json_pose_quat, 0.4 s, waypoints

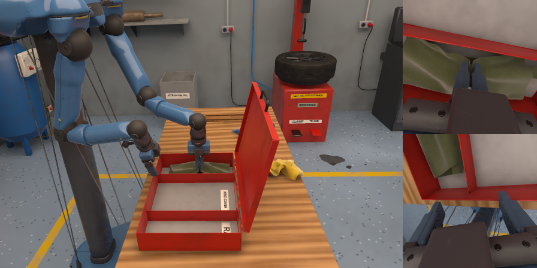R 293 -177 134, 14 37 -92, 0 -93 -38, 90. L 477 -106 70, 0 0 -100, -100 0 0, 8. Base. Camera 547 -1281 834, -4 89 -45, 100 3 -4
{"right": {"position": [0.293, -0.177, 0.134], "rotation": [0.192, -0.979, 0.013, -0.070], "gripper": 0.090}, "left": {"position": [0.477, -0.106, 0.070], "rotation": [0.001, 0.707, -0.707, -0.002], "gripper": 0.008}, "base": [0.000, 0.000, 0.000]}

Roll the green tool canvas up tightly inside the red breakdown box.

{"left": {"position": [0.476, -0.105, 0.062], "rotation": [0.000, 0.706, -0.708, -0.001], "gripper": 0.005}}
